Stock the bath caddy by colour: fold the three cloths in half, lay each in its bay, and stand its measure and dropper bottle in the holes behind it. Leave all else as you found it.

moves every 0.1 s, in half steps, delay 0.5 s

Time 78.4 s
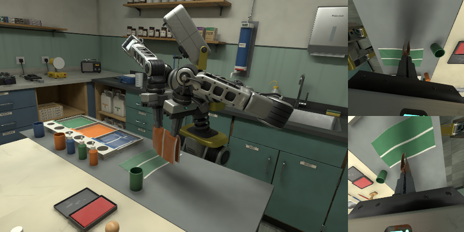C518 R485574448511598486579500562002e451505520 L499575430489598514421500438002e572542408

B500500450
L501500497 B500500461
B500500473
R501500497 B500500487
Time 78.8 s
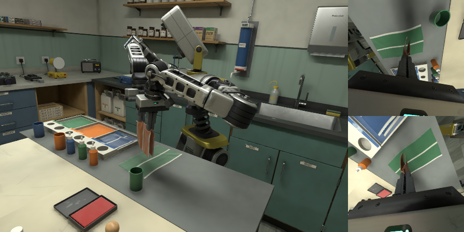C518 R468574461508598484590500543002e451505539 L478575442493599515410500457002e544542404

L503500497
hold
hold
hold
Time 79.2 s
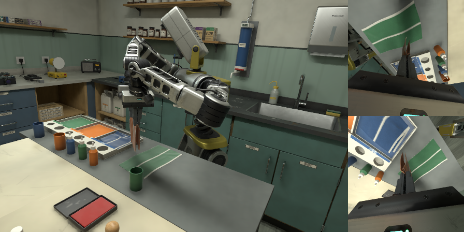C518 R460574471506598483595500532002e452505550 L467574450494599516405500468002e528542404

R500500500
R496500501 L496500501
R491500505501498502500 L491500505498498501500
R479502512499494503500 L484500513499494503500
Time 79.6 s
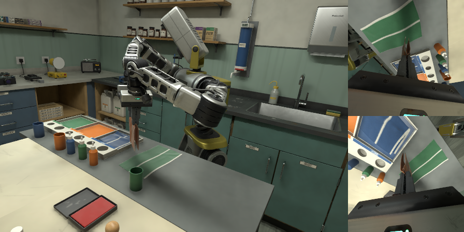C518 R460574471506598483595500532002e452505550 L467574450494598516405500469002e528542404

R464502518497492503500 L474500521498492505500
R452502525495488504500 L463500527496488506500
R443502531496486506500 L455500533494486507500
R439502532497486508500 L450500537494484507500
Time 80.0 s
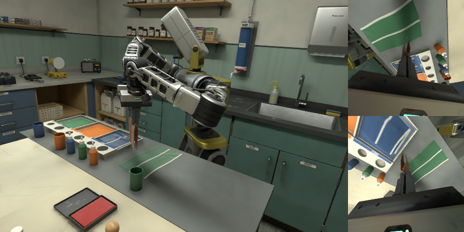C518 R459574471505599484595500532002e452505551 L466575450494599516405500468002e527542404

R438502533495484508500 L450500537494484507500
R438502533494484507500 L450498537494484507500
R438502533496484506500 L448498537495484508500
R438502533497484508500 L450500537495484508500
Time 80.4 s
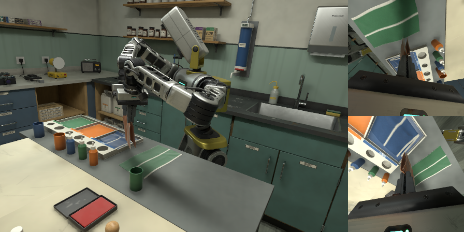C518 R450575476504598481592504540002e448506557 L459575456489599513408495460002e520542407

R439502530495484508500 L450502537496484506500
R439502532495484508500 L450502537496484506500e454486535
R438500533495484508500 L449502539495484508500
R437500531495486508500 L449500539495484508500
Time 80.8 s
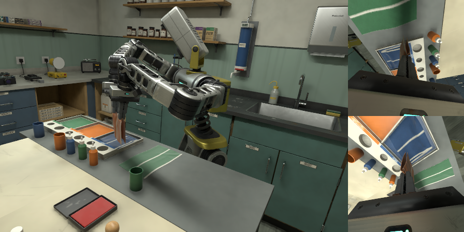C518 R436575483501597477586510550002e444509566 L448574464483598507414489450002e508540413

R437502531496486506500 L448502537494484507500
R437500531496484506500 L446502538494484507500
R439500532495484508500 L447502540495484508500
R439500532495484508500 L449502539495484508500
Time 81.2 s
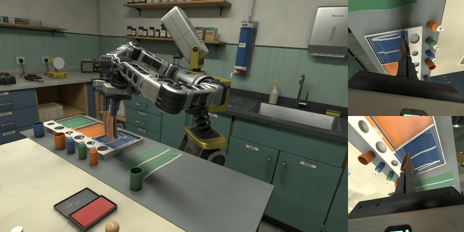C518 R423576489499596474578517560002e441513573 L437575472478597502421483441002e497538420

R439500530495484508500 L448500537495484508500
R437500531495484508500 L448500537494482507500
R437500531495484508500 L449500539494482507500
R441500529495484508500 L451502538495484508500
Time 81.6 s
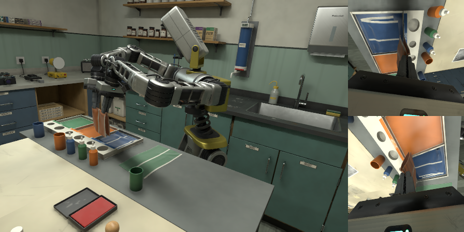C518 R410576496497595470570523567002e438517579 L426575480473596495430477433002e488537431

R446500527496486506500 L454502531495486508500
R459500522496490506500 L464500523496490506500
R473500515498494505500 L478500515497492503500
R486498508 L490500506
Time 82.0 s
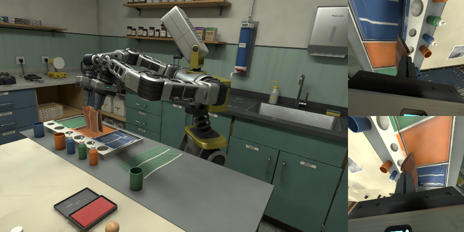C518 R397576502496594466560530574002e437522583 L414575489470594487440471426002e480535444

L496500501
R497500499
hold
hold
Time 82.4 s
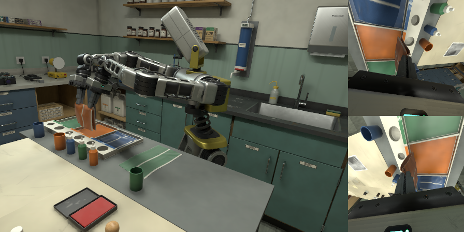C518 R388576507496593462553534578002e436525584 L407575494467593482447466422002e476535454

hold
hold
hold
hold
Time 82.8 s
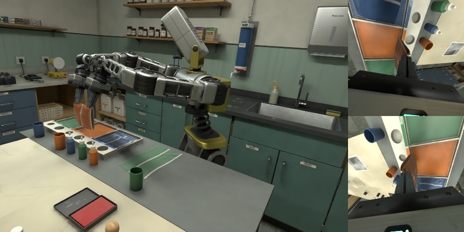C518 R387576507495593463553534578002e436525584 L406575495466592482448466422002e475535455

hold
R499504498 L502504495
R499508496498500501500 L501508491
R499514492 L499516487497500499500
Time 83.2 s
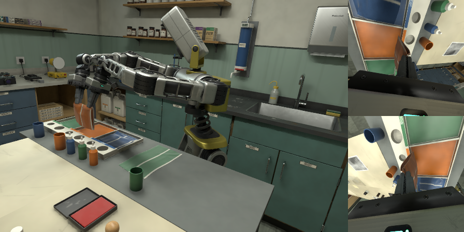C518 R387576507495593463553534578002e436525584 L406575495466592482448466422002e475535455

R498520490497500503500 L499522487496500501500e502502493
R498526490497500503500 L500528489494500502500
R500528496495500504500 L503530492494500502500
R503528503495500504500 L506530500496500501500
